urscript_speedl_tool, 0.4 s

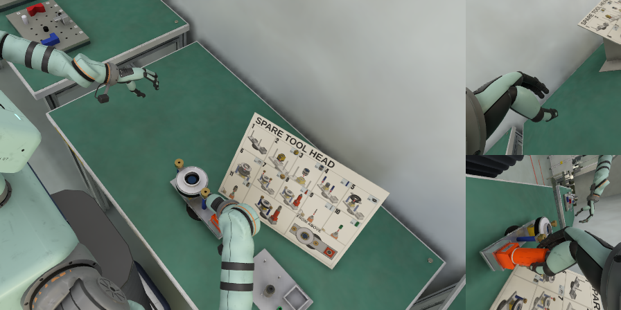R 61 923 438, 30 89 33, -75 0 66, 27, tips 13 18 105, 20 58 106, 5 58 105. L -174 868 797, 43 89 11, -79 43 -44, 34, tips 13 -16 105, 20 -62 106, 5 -62 105. Base. Camera 1080, 8 83 55, 100 -10 0

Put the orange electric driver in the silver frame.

speedl(in_tool([-0.002, 0.000, -0.003, 0.00, 0.00, 0.00]), a=5) # right
rq_move(156) # right
set_thumb([-0.002, -0.054, 0.014]) # right
set_index([0.004, 0.034, 0.008]) # right
set_middle([0.000, 0.029, 0.009]) # right
speedl(in_tool([0.000, 0.000, 0.000, 0.00, 0.00, 0.00]), a=5) # left
rq_move(149) # left
set_thumb([0.000, 0.000, 0.000]) # left
set_index([0.000, 0.000, 0.000]) # left
set_middle([0.000, 0.000, 0.000]) # left
set_base([0.000, 0.000, 0.000])
